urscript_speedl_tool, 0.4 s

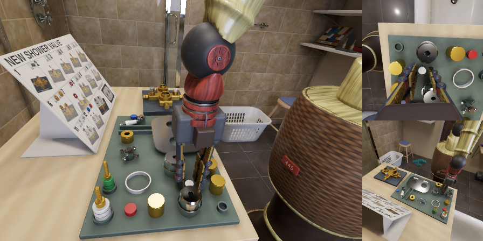R 45 327 293, 0 100 0, -97 0 -22, 30. Camera 372, 4 51 86, 100 -8 0

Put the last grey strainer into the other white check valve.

speedl(in_tool([-0.002, -0.002, 0.006, 0.00, 0.00, 0.00]), a=5)
rq_move(226)
